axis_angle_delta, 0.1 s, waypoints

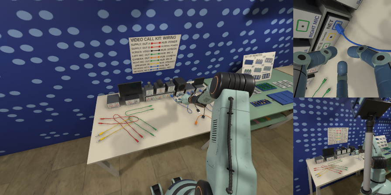R 615 -253 89, 78 19 -60, -61 1 -79, 20, tips 0 -18 147, 16 10 147, -16 10 147. Base. Head -14 44. Camera 52 190 731, 70 -17 -69, -24 -97 0

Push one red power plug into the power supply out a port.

position: -0.3 10.2 -0.2; rotation: 0.14 0.35 0.92 11.3; gripper: 2.0; thumb: 0.0 0.0 0.0; index: 0.0 0.0 0.0; middle: 0.0 0.0 0.1
base: 0.0 0.0 0.0
head: 0.5 0.3
